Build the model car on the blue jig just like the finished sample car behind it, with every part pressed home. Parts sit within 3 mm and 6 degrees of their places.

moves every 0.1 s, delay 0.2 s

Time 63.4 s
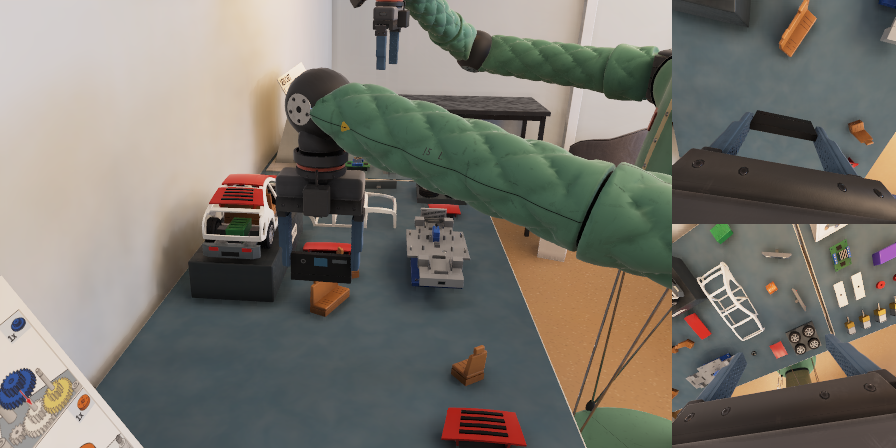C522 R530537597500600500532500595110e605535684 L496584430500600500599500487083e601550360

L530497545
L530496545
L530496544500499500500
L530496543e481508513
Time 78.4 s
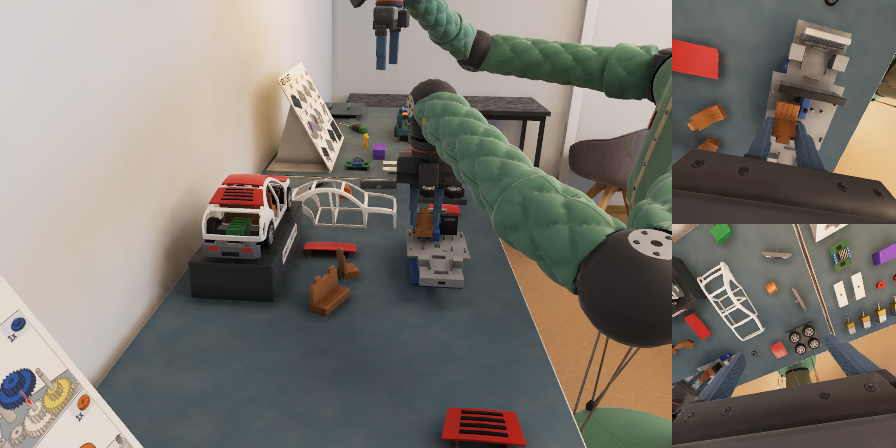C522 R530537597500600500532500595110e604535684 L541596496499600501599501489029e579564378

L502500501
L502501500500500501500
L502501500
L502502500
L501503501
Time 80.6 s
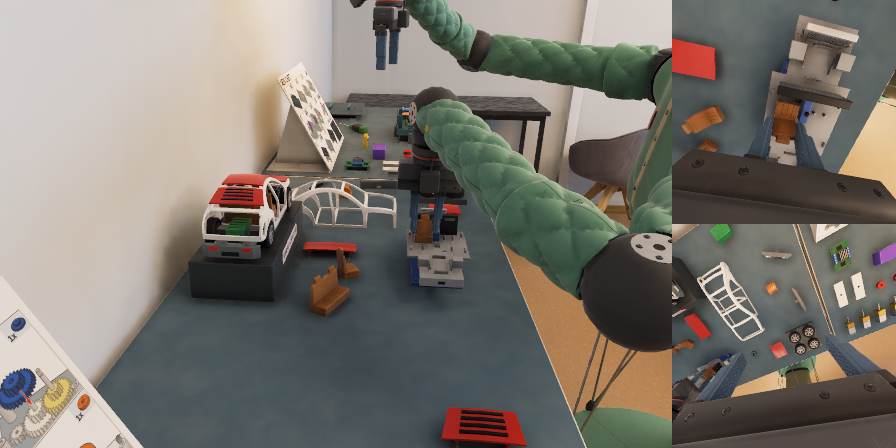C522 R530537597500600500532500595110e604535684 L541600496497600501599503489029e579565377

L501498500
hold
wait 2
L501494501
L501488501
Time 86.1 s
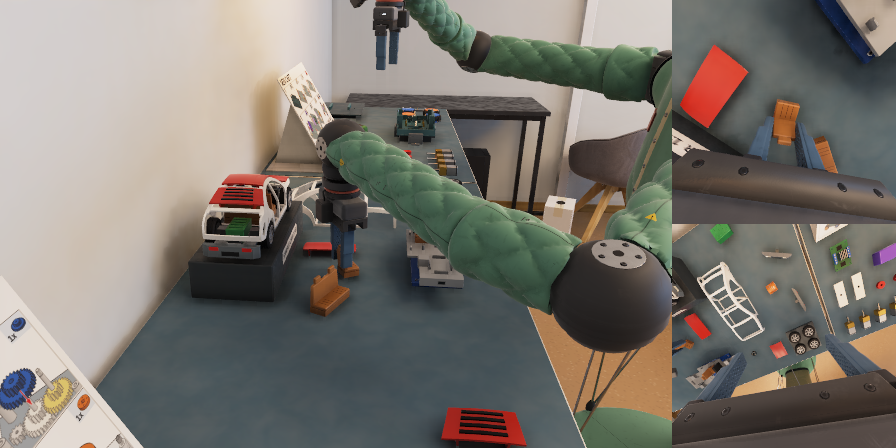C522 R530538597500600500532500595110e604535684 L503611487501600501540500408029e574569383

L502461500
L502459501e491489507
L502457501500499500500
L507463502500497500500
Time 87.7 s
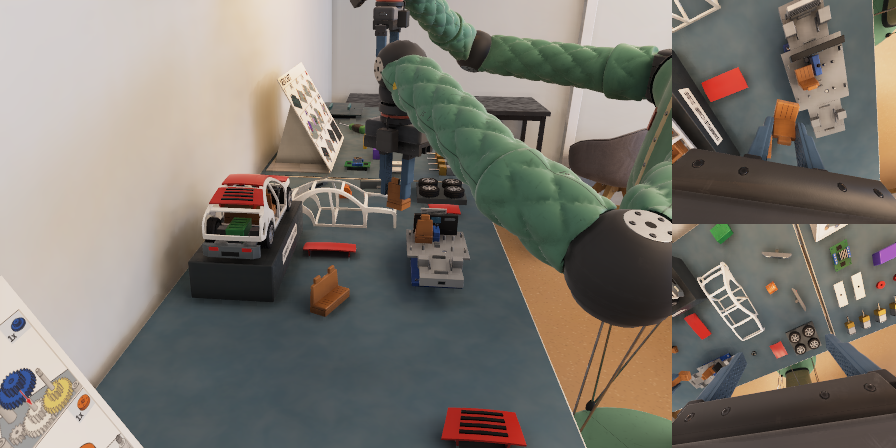C522 R530537597500600500532500595110e604535684 L528581491500600500581500441029e576559379

L530498505500483499500e501498499
L530499505500483499500
L528498504500484500500
L525498504500486500500
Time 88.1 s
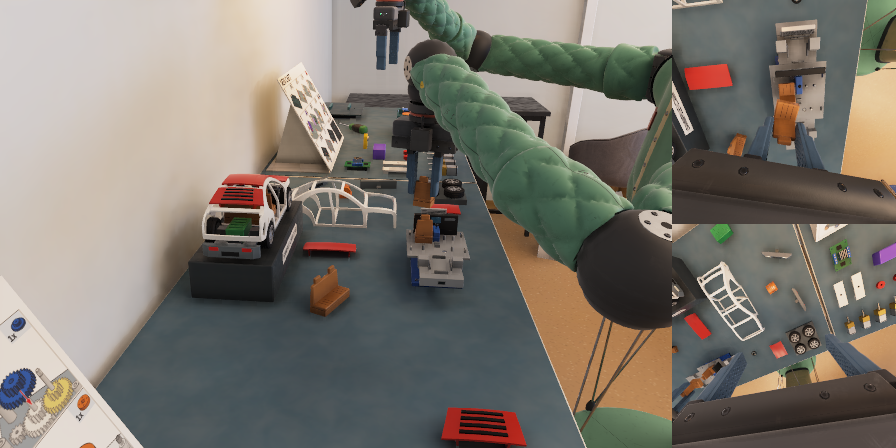C522 R530537597500600500532500595110e604535684 L540580493500600501593500464029e578558377

L521498504500488500500
L515502503500491499500
L511506503500494499500
L507510502500497500500
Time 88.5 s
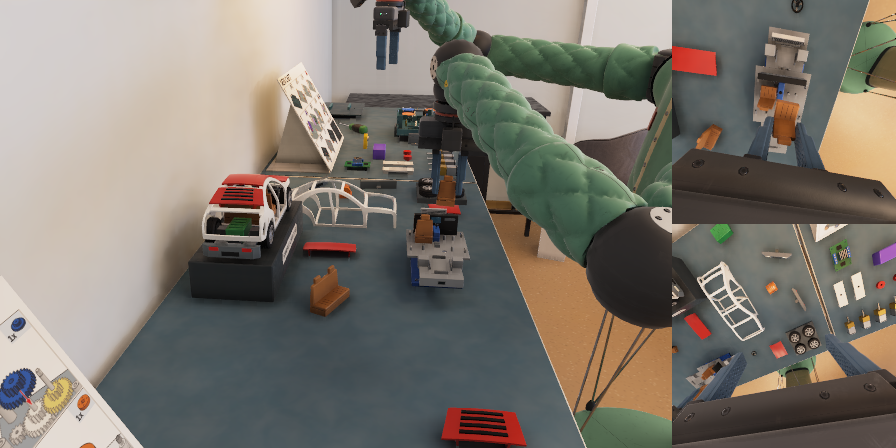C522 R530537597500600500532500595110e604535684 L551580494500600501599500484029e579557376

L504514501
L502516501
L502518501
L502518501
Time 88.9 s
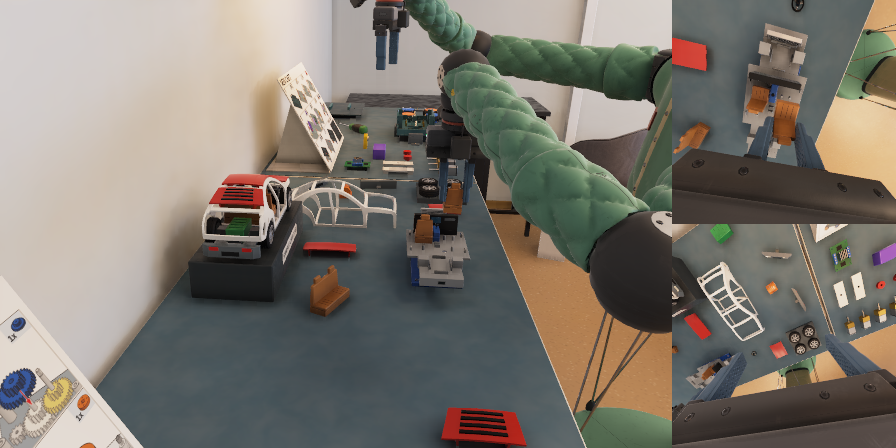C522 R530538597500600500532500595110e604535684 L553585495500600501600500490029e580559375

L502518500
L501513500
L501509501
L501504501
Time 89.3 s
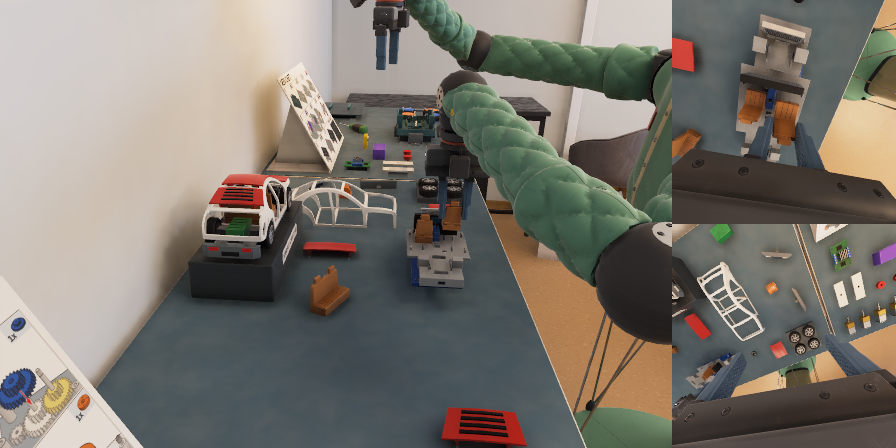C522 R530537597500600500532500595110e604535684 L554594495500600500600500490029e582561374

hold
hold
L501499500500499500500
L501500500500499499500
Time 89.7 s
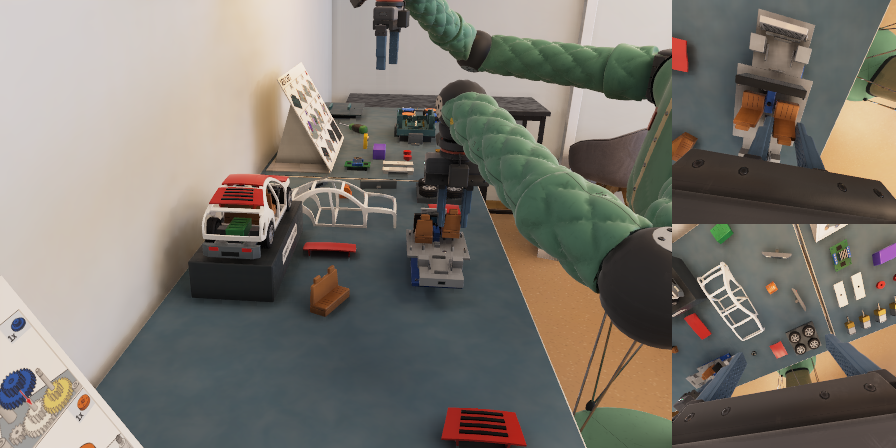C522 R530537597500600500532500595110e604535684 L553597495500600501600500490029e582562374

L501500500
L501500501500500499500
L501501501
L501503501
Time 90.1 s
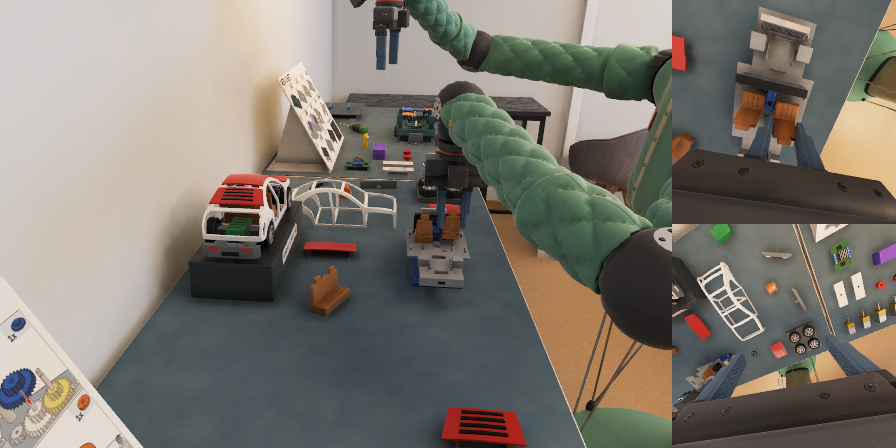C522 R530537597500600500532500595110e604535684 L553597495501600501600499491029e582562374

L501503500
L501502500
L501502500
L501503500
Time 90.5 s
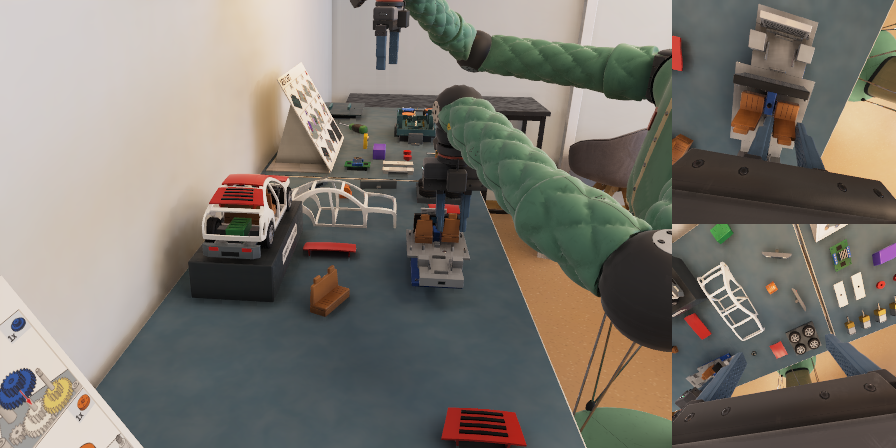C522 R530538597500600500532500595110e604535684 L553599495502600501600498491029e582562374

L501503500
L501502500
L501504500
L501506500
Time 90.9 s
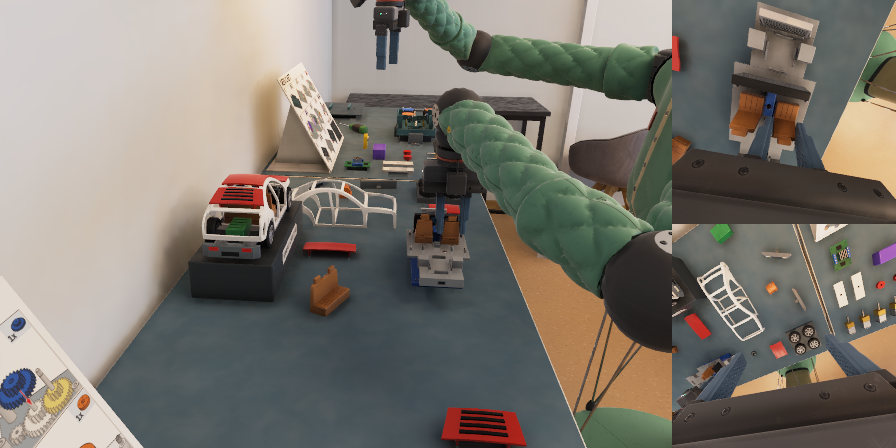C522 R530537597500600500532500595110e604535684 L553600495502600501600498491029e583563374

hold
hold
L501504500
L501503500
L501501500
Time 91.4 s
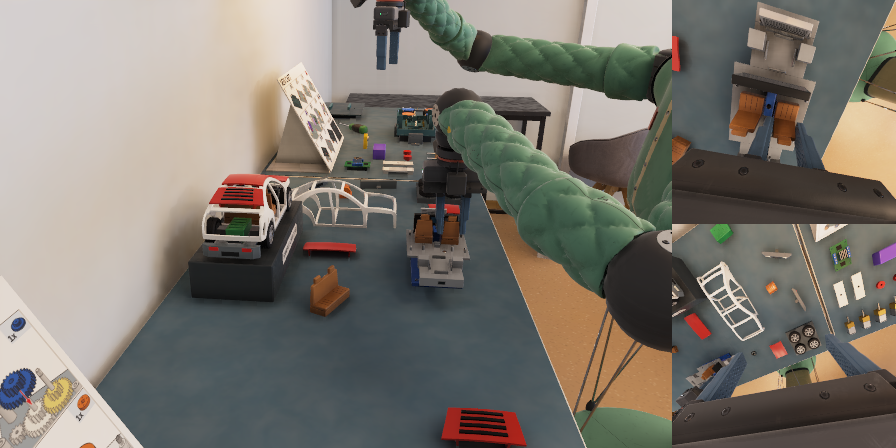C522 R530537597500600500532500595110e604535684 L553600495502600501600498491029e583563374

L501499500
hold
hold
L501499500500500501515
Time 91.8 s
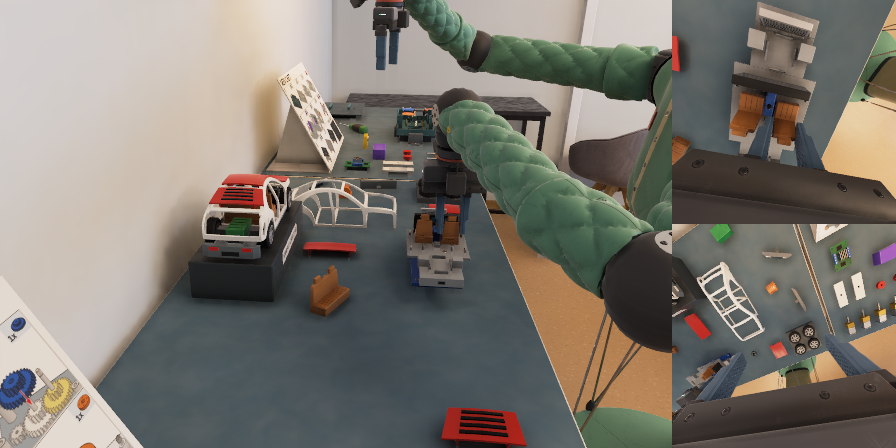C522 R530538597500600500532500595110e604535684 L553600495502600501600498491029e583563374

L501499500500500500506
hold
hold
L501499501499500501500
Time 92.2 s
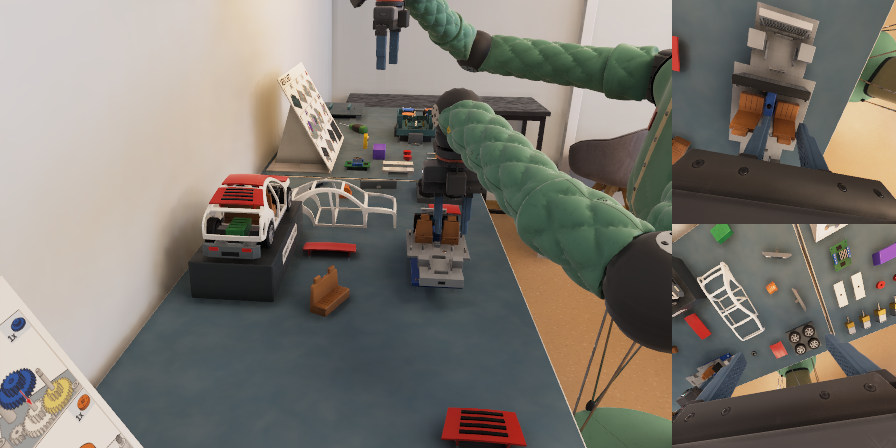C522 R530537597500600500532500595110e604535684 L553600495502600501600498491035e583563373

hold
L502498501
hold
hold
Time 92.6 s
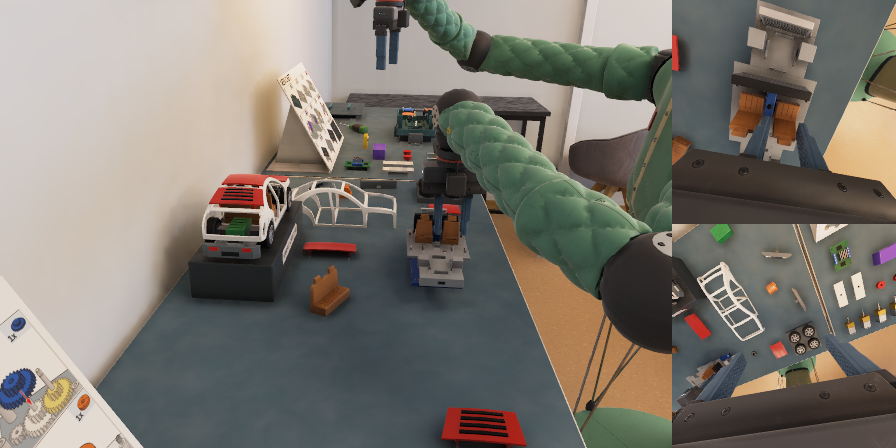C522 R530537597500600500532500595110e604535684 L553600495502600501600498491035e583563374

L501494501
L501488501
L501481501
L501476500
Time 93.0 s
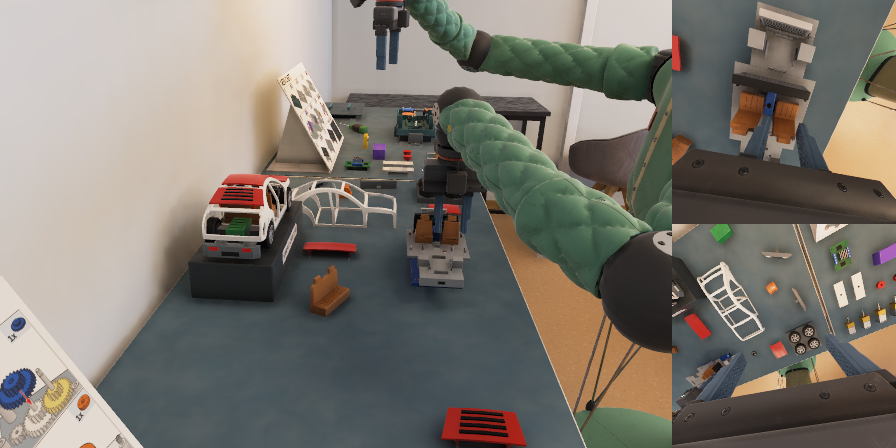C522 R530537597500600500532500595110e604535684 L553599495502600501600498491035e583563374

L501472500e493492504
L500470500500499500503
L496476498500497500500
L491485496500494500505
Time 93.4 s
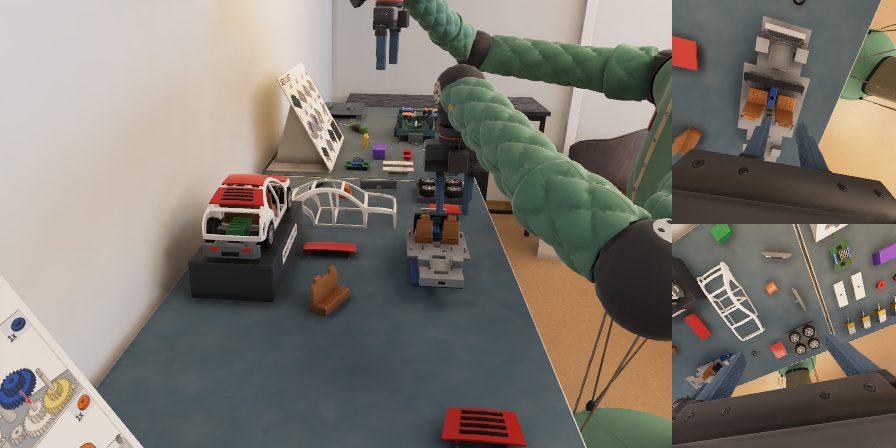C522 R530538597500600500532500595110e604535684 L553589495502600501600499491035e581560375

L486494492500491500500
L482500489500489500506
L477503487500487500500
L473504485499484500507
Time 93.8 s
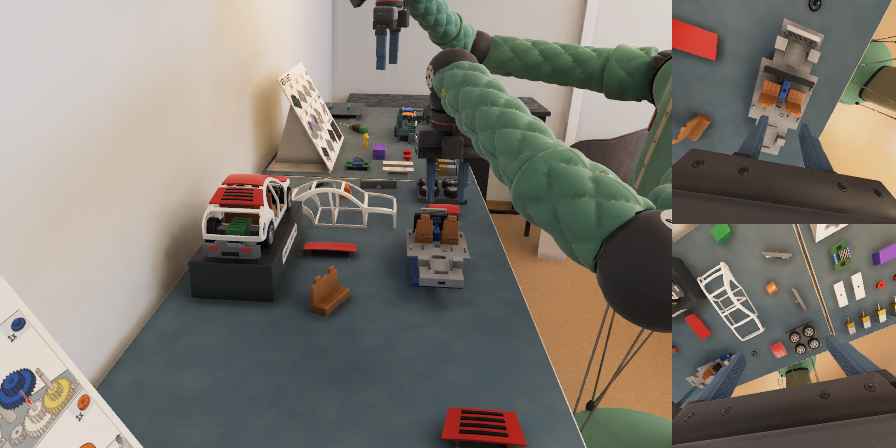C522 R530537597500600500532500595110e604535684 L548584492502600501600498501049e581557374

L471505484499483501500
L471505483500482501507
L470504483500482501500
L470504483499482501507
